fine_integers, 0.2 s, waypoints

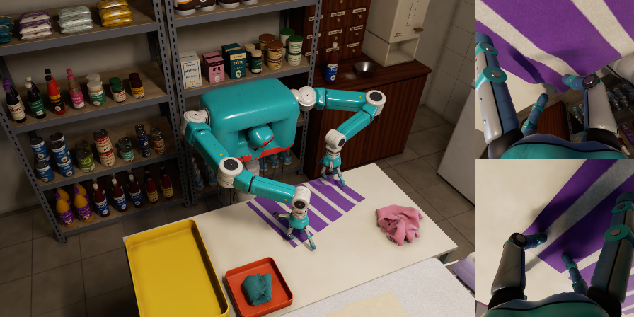R 544 -8 14, -1 0 -100, -27 96 0, 36, tips 0 -25 123, 96 0 109, 0 25 123, -96 0 108. L 301 294 30, 1 0 -100, 16 -99 0, 35, tips 0 24 123, 96 0 108, 0 -24 123, -94 0 111. Base. Camera 1437 -592 1307, -72 27 -64, 37 93 -2
54406,-845,1359,4268,-31070,-40,3622,0,-2473,12310,9584,0,10874,0,2489,12333,-9625,0,10844,30074,29390,3018,-31300,-2576,-80,3490,0,2422,12287,9642,0,10839,0,-2408,12346,-9386,0,11067,0,0,0

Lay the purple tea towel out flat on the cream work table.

54427,-885,1412,4091,-31139,-50,3696,0,-2512,12248,9571,0,10899,0,2536,12288,-9633,0,10836,31766,29857,5324,-31318,-2449,-56,3546,0,2448,12358,9652,0,10866,0,-2369,12271,-9652,0,10858,-5,0,1
